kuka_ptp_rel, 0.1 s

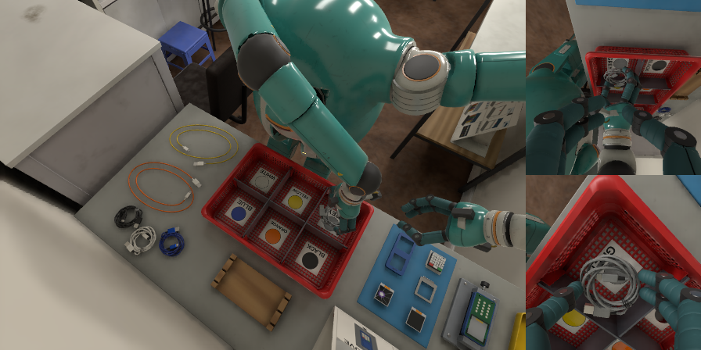R joints 130 -13 -107 74 128 -52 50, 246 240 885, 0 1 -100, 70 71 1, 65, tips 0 -44 146, 12 37 147, -12 39 147. L joints 80 129 -91 123 -33 70 -7, 231 368 1040, 1 -64 -77, 100 0 1, 19, tips 0 19 145, 12 -18 146, -12 -18 146. Torso joints 488. Base. Camera 558 209 1620, -37 -26 -89, -56 83 -1

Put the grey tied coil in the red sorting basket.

R: PTP_REL {A1 -1.11, A2 -0.73, A3 -0.74, A4 -0.65, A5 -0.64, A6 0.50, A7 0.09}
R: GRIP(50.7)
L: PTP_REL {A1 0.00, A2 -0.04, A3 0.03, A4 0.00, A5 -0.01, A6 -0.01, A7 0.06}
L: GRIP(19.2)
